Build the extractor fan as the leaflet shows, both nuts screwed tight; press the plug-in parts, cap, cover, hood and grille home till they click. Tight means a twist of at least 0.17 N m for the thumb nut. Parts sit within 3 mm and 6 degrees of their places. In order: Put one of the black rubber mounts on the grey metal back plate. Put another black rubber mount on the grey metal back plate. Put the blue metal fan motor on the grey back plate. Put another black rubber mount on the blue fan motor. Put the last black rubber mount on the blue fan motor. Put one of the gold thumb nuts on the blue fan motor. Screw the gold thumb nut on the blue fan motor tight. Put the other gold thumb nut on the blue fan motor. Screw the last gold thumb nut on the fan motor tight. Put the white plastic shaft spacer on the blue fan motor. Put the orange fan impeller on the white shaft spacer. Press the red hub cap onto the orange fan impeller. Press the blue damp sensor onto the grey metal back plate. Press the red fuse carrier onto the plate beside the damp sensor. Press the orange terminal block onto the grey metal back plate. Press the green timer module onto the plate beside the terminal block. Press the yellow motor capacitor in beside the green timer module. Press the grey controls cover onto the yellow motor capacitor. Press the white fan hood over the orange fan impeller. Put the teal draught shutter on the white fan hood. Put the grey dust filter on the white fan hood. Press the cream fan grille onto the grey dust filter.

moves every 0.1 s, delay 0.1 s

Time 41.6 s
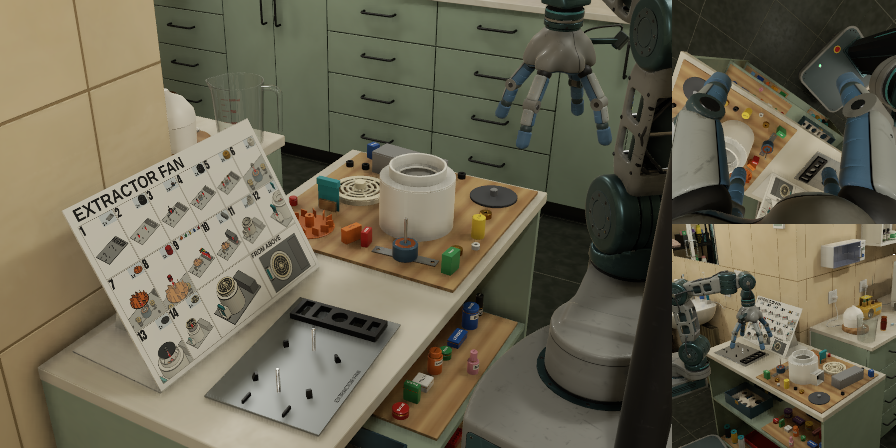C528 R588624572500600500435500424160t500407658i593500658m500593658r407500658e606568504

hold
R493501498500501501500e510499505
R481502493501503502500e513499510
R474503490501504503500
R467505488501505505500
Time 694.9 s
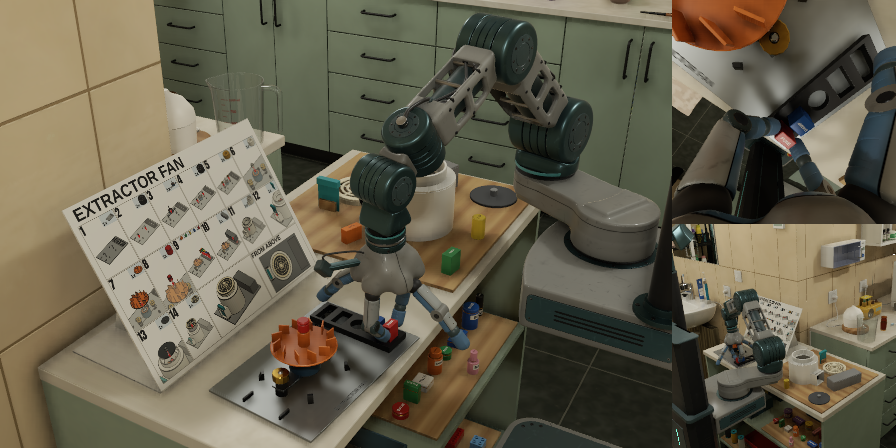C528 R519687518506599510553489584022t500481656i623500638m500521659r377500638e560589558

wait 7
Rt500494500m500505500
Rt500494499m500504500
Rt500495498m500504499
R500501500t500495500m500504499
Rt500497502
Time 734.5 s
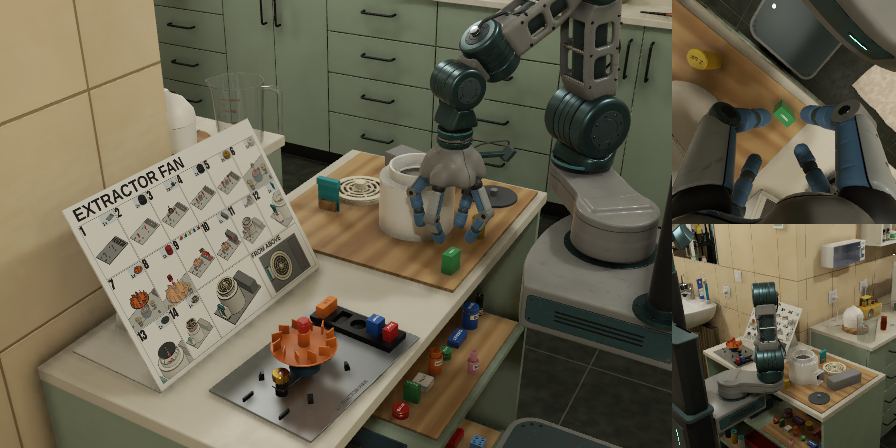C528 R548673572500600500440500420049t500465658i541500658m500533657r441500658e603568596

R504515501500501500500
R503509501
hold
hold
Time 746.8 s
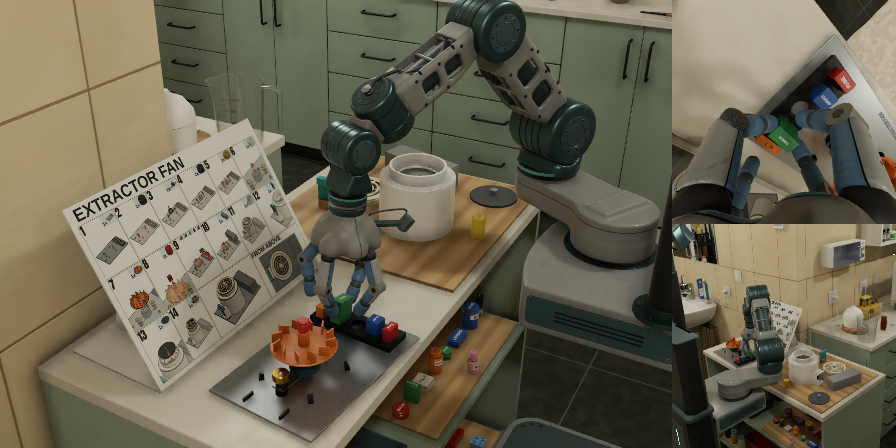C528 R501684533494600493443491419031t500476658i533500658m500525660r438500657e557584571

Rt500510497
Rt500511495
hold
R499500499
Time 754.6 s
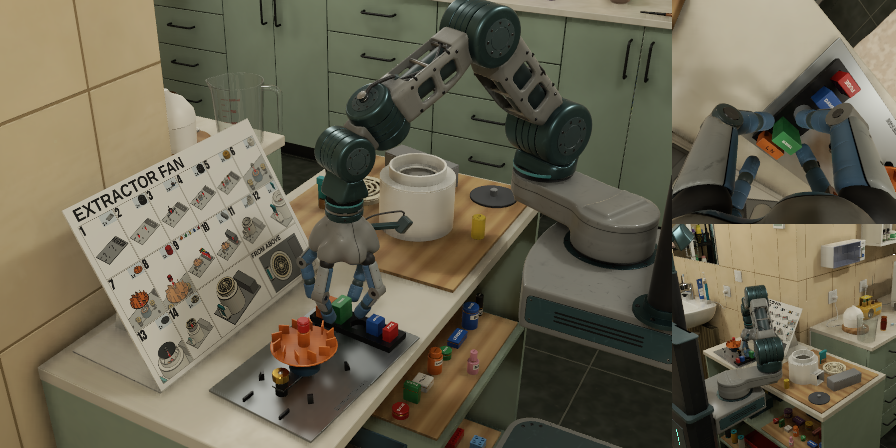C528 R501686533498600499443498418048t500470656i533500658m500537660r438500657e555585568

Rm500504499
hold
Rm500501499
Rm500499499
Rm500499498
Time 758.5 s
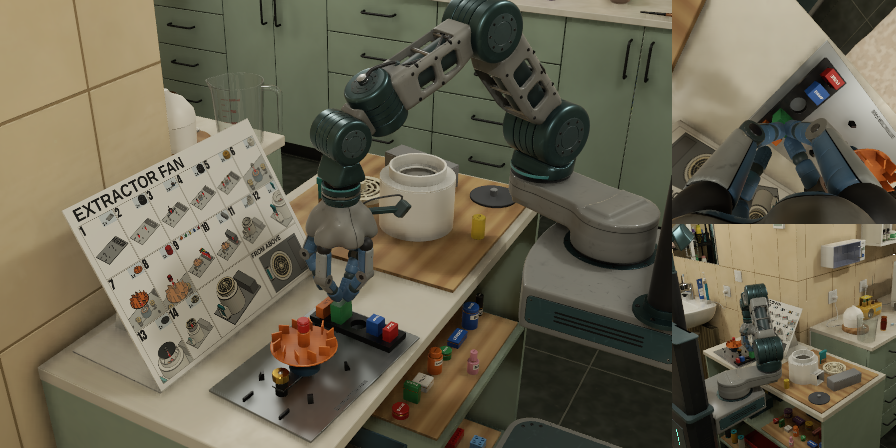C528 R501678532500600500442500418003t500491659i512500660m500513658r464500657e556583568

Rm500494499r505500500
Rr505500500
Rm500495499r505500500
Rr505500500
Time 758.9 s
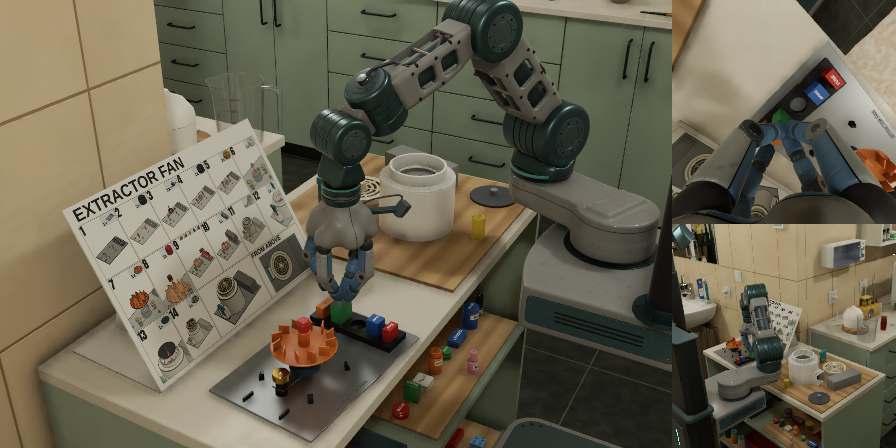C528 R501678532500600500442500418000t500491659i512500660m500510658r469500657e556583568

Rr505500500
Rr505500500
Rr505500500
Rr505500500
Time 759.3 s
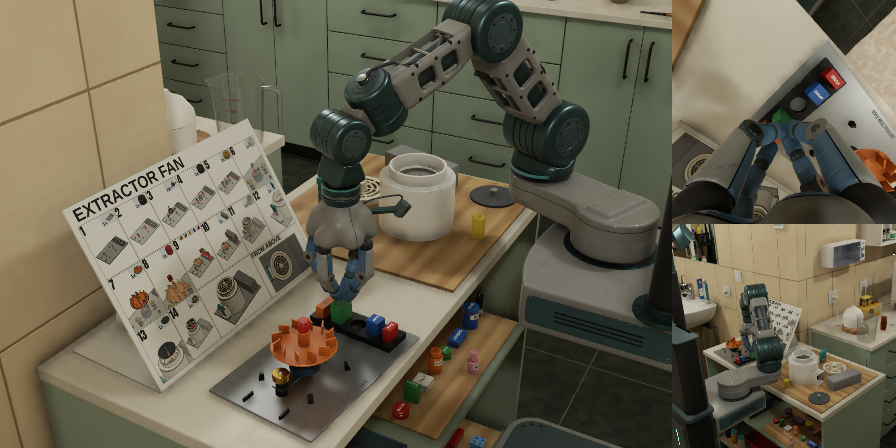C528 R501678532500600500442500418000t500491659i512500660m500509659r475500657e556583568

Rr505500500
Rr505500500
Rr505500500
Rr505500500
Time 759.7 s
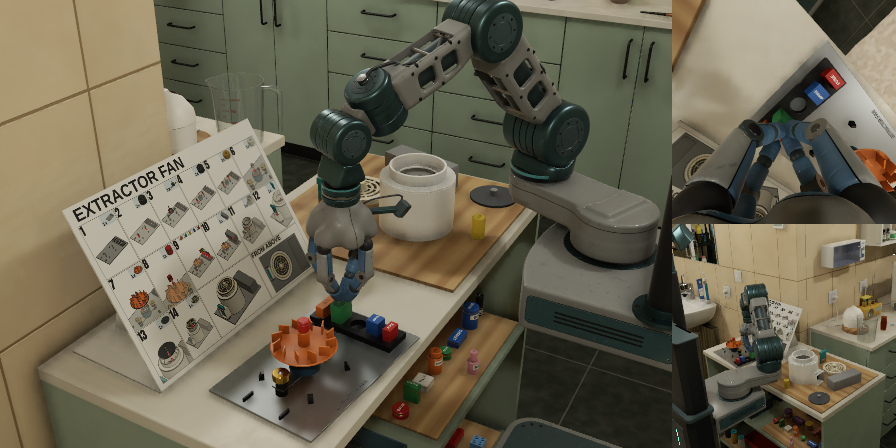C528 R501678532500600500442500418000t500491659i512500660m500509659r481500657e556583568

Rr505500500
Rr505500500
R500501500r506500499
R500502500r507500499
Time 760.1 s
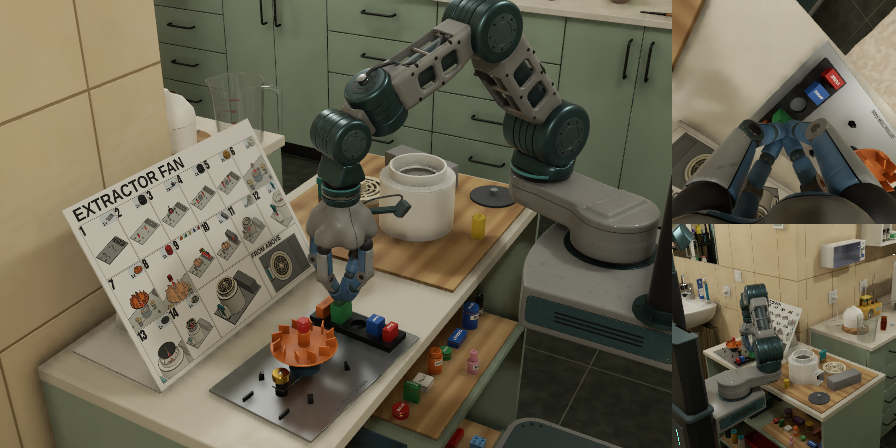C528 R501678532500600500442500418000t500491659i512500660m500509659r485500658e556583568

R499502501r507500499
R499502501r508500498
Rt500506497i490500495m500493496r507500496
R500501500t500510494i483500491m500486492r513500492
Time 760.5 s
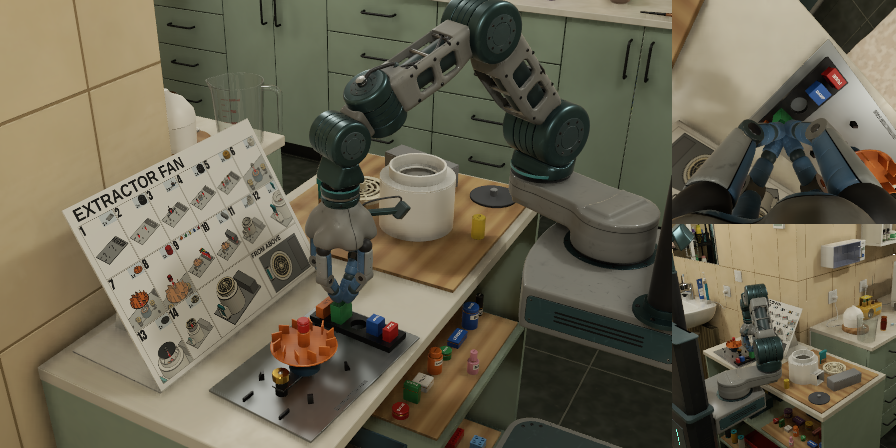C528 R500679532500600500442500418000t500491659i512500660m500509659r487500660e555583568

R500502500t500516491i475500485m500478487r521500487
Rt500519489i470500481m500473482r527500483
R500502500i470500481
Rt500518489
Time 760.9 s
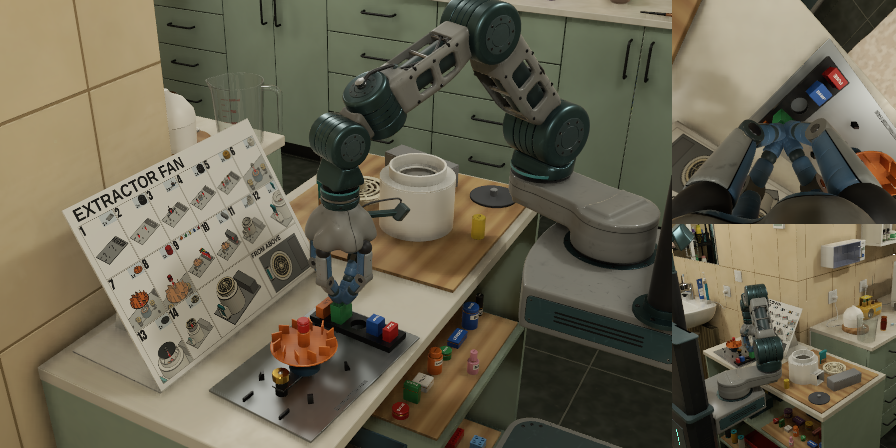C528 R500680532500600500442500418000t500493658i511500660m500508658r488500658e555583568

R501502500
R501503500
R500503500
R499504500
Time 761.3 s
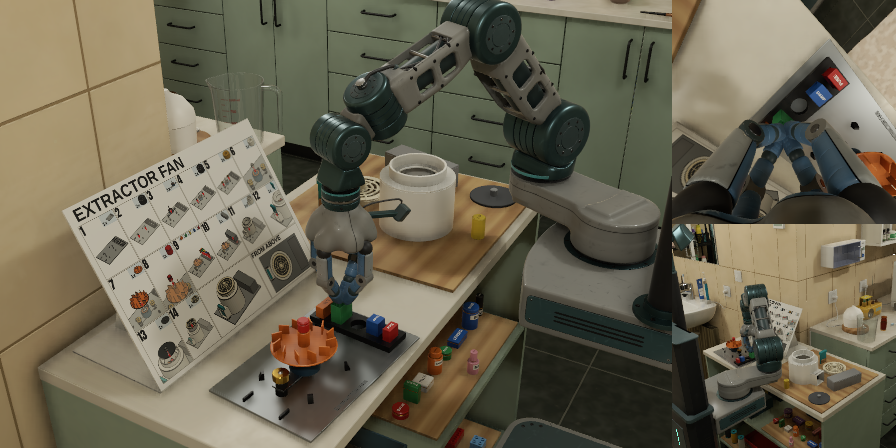C528 R501680532500600500442500418000t500493658i511500660m500508658r489500658e555583568

hold
R500505500
hold
R500505500
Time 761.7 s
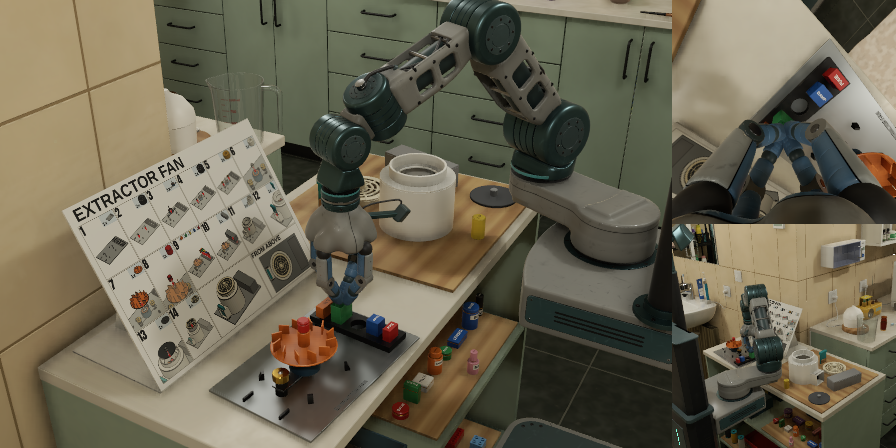C528 R501681532500600500442500418000t500493658i511500660m500508658r489500658e555584568

R500505500
R500505500
hold
R499505500
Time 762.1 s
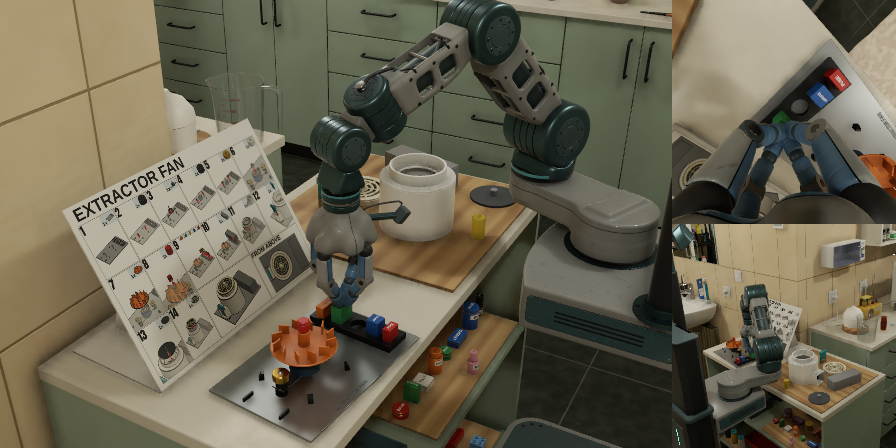C528 R501681532500600500442500418000t500493658i511500660m500508658r489500658e555584568

R499506500
R499507500
R499500500
hold
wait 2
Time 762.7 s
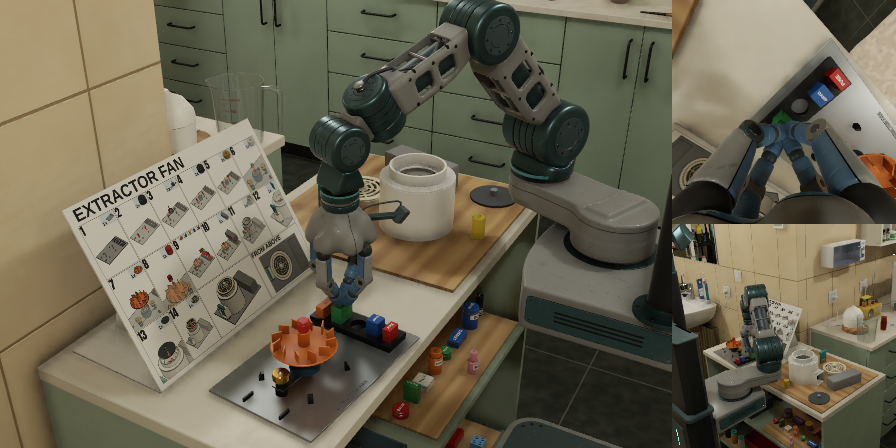C528 R500681532500600500442500418000t500493658i511500660m500508658r489500658e555584568

R500501500
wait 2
R500498500t500512492i477500485m500480487r520500487
R500494500t500496498i495500493m500498495r504500495
R500490500t500485500i513500498m500516499r488500499
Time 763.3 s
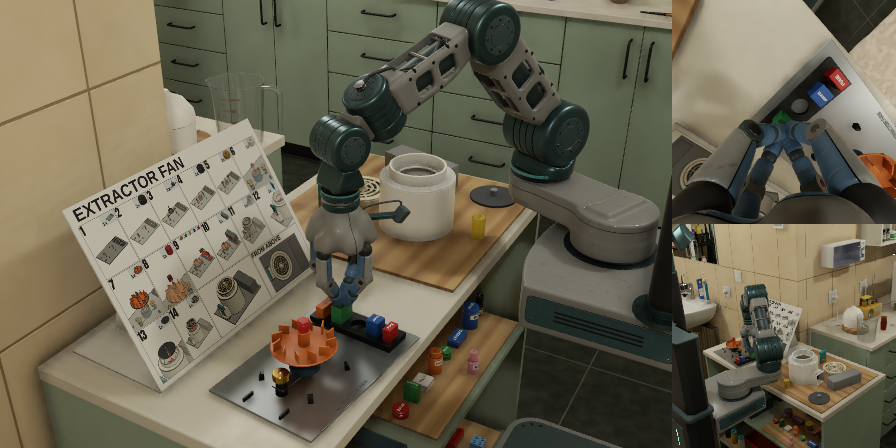C528 R500681532500600500442500418000t500492658i511500659m500508658r488500658e555584568

R501489500t500482501i516500499m500519500r485500500
R506487505500502499500t500485501
R514485511500505499500
R519483516500507500500i503500500
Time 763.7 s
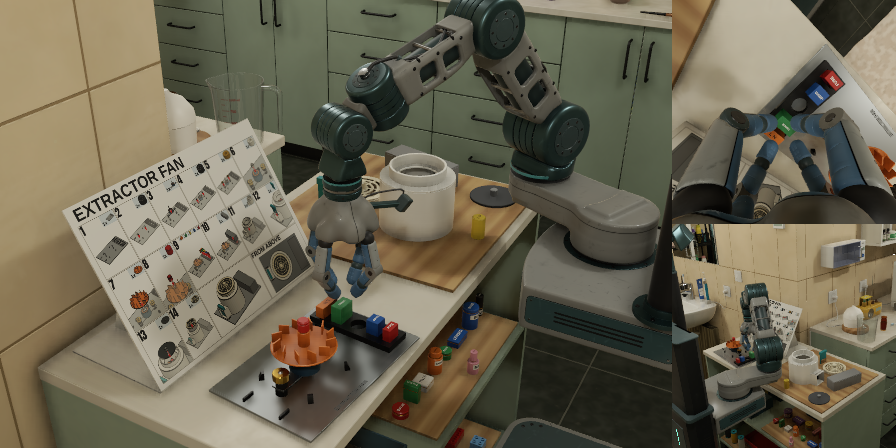C528 R502675534500600500440500420032t500474658i526500658m500525657r475500658e557582569

R521483517500507500500
R524487522500508500500r499500500
R529493528500508499500
R533496531500508499500
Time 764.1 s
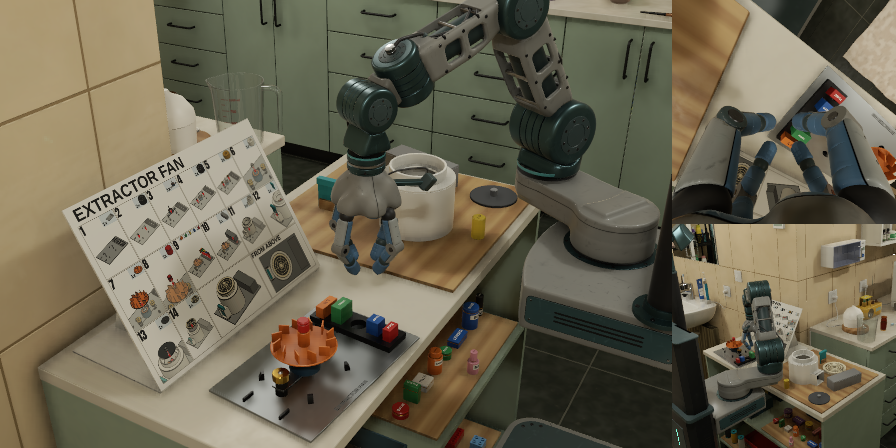C528 R512669542499600500432499427035t500473658i527500658m500527658r473500658e567576576

R534496532500508499500
R534496532500508500500
R534497532500508499500
R533497532501509499500
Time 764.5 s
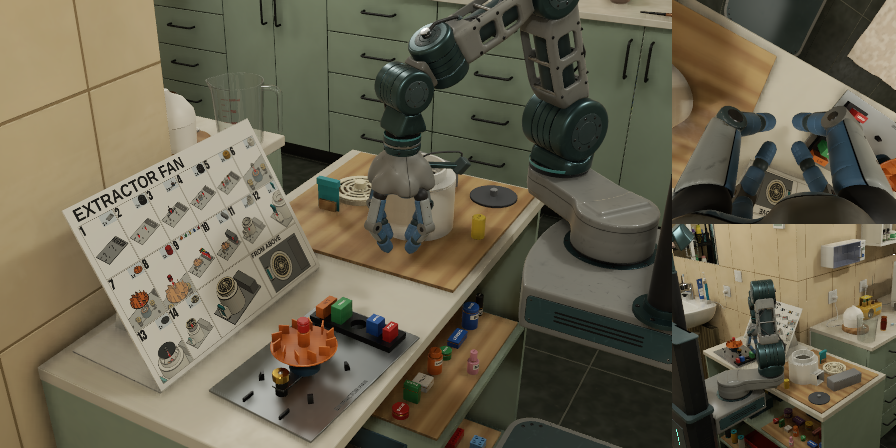C528 R527668556499600499423499436035t500473658i527500658m500527658r473500658e582571586

R533497532501509499500
R534497532500508499500
R534497533500508499500
R532498534500508499500
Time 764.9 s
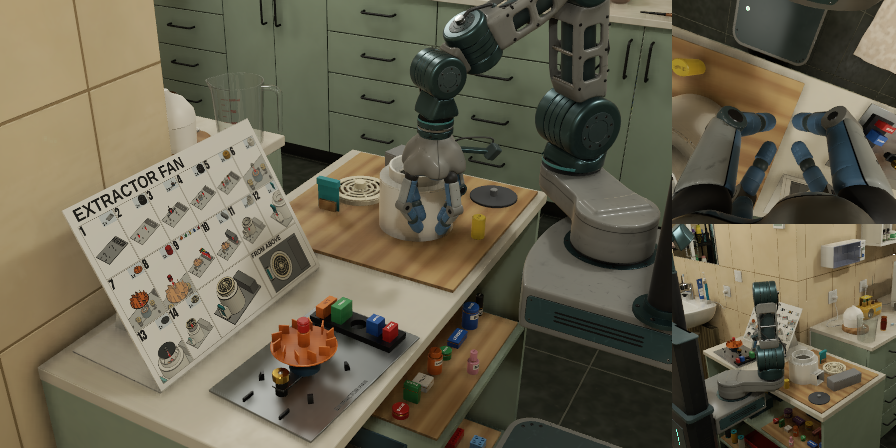C528 R541666570499600499416499446035t500473658i527500658m500527658r473500658e598568595

R531500536500508499500
R530501537500509499500
R530501537501509500500
R531502537501508500500
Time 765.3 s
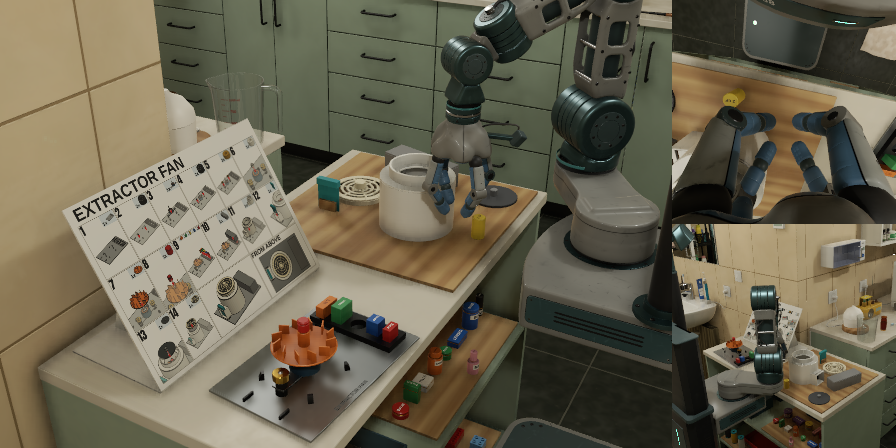C528 R555666585500600499410499457035t500473658i527500658m500527658r473500658e615568600

R531503538500508499500e532500494
R522504530500506499500
R512505517
R504507510
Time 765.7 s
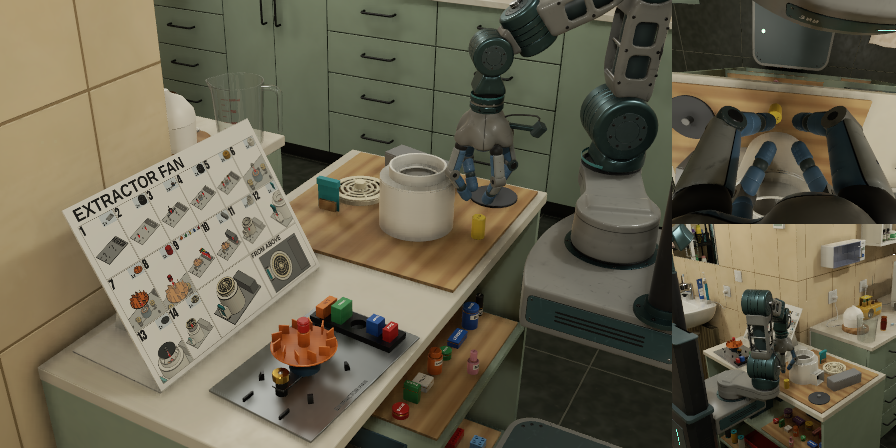C528 R566668599500600499406499466035t500473658i527500658m500527658r472500658e629568598

R503507510
R502504507
R500502503
hold
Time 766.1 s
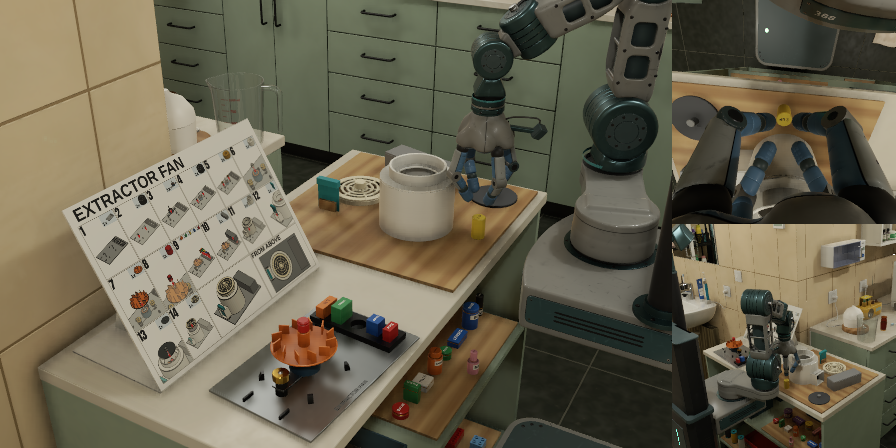C528 R567670603500600499406500466035t500473658i527500658m500527658r472500658e629568598

hold
R500507499
R500513499e491500497
R500516500
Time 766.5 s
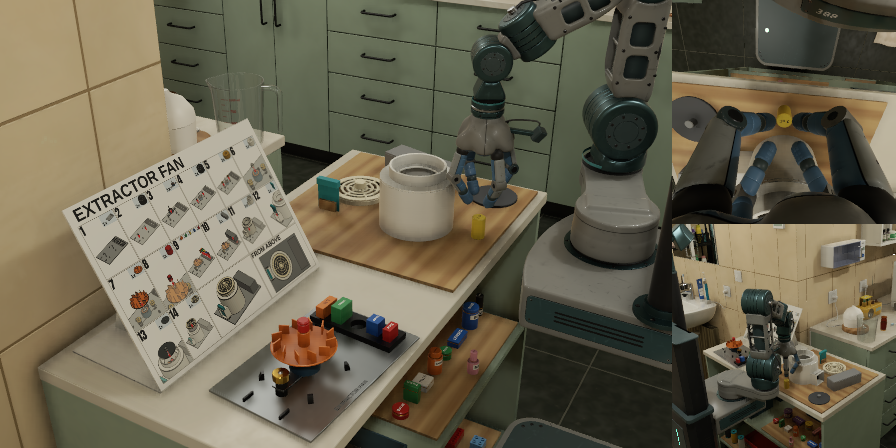C528 R567672603500600500406500466035t500473658i527500658m500527658r472500658e628568598

R501515500
R500509500
R500503500
hold
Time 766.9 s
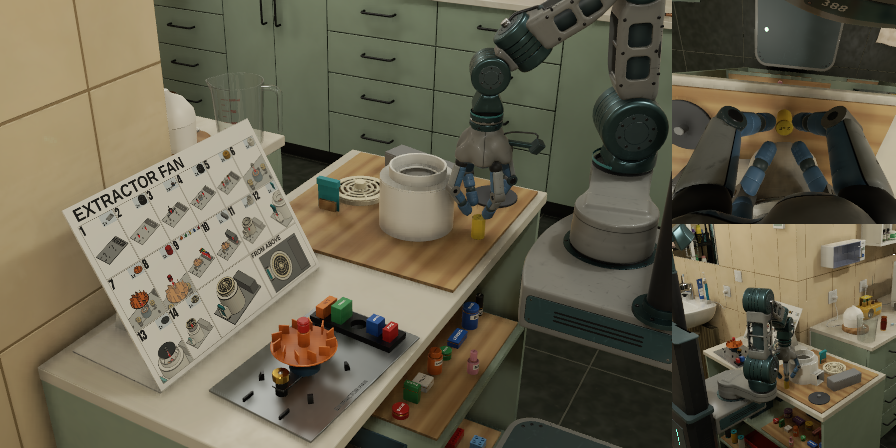C528 R567677603500600500406500466035t500473658i527500658m500527658r472500658e624568598

hold
hold
hold
R500501500
R500504500500501500500
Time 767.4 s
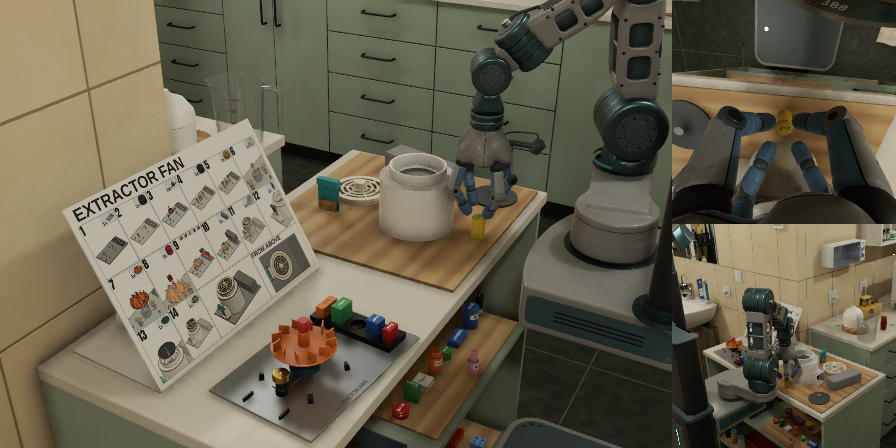C528 R567677603500600500406500466035t500473658i527500658m500527658r472500658e624568598

R500506500
R500506500
R500505500
R500505500
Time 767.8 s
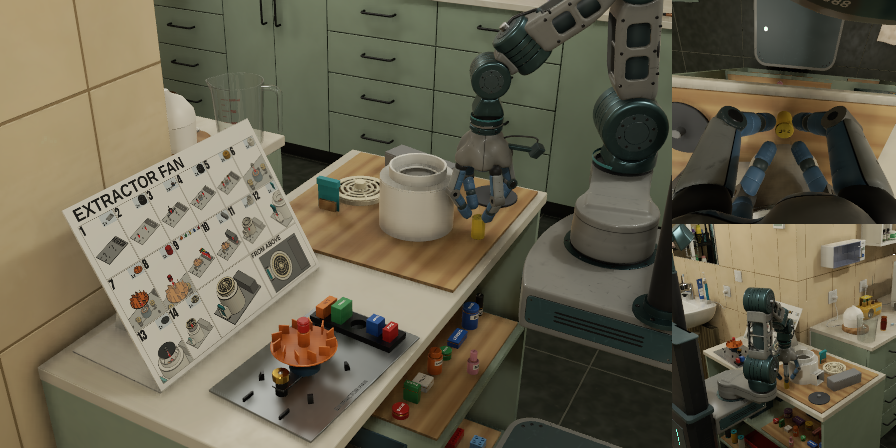C528 R567679603500600500406500467035t500473658i527500658m500527658r472500658e622568598

R500505500
R500505500e498502497
R500504500
R501504499
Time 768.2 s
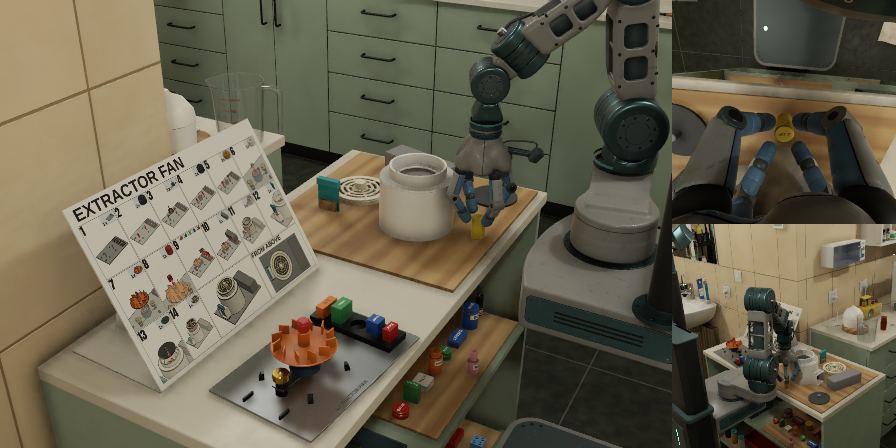C528 R567682603500600500406500467035t500473658i527500658m500527658r472500658e621569597

R499505500
R499504500
R500502500
hold
